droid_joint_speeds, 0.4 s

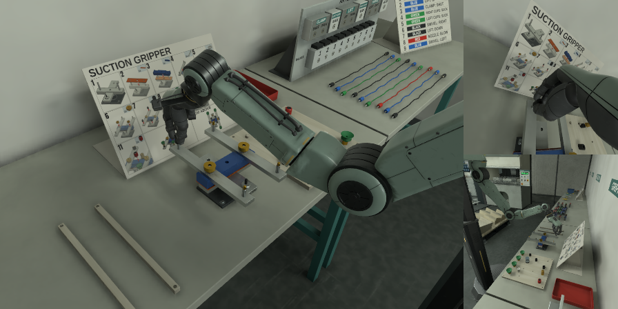R joints 55 30 82 -20 -78 29, 436 -589 129, 0 -3 -100, 8 -100 3, 8, tips 20 42 148, 31 68 150, 8 70 149, -13 52 68. Torso joints 749. Base. Camera 611 143 669, -32 -71 -62, -93 36 6

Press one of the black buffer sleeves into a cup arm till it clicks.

[0.00, -0.01, -0.01, 0.00, 0.03, 0.01, 1.00, 0.000, 0.000, 0.000, 0.000, 0.000, 0.000, 0.000, 0.000, 0.000, 0.000, 0.000, 0.000, 0.000, 0.000, 0.000, 0.000]
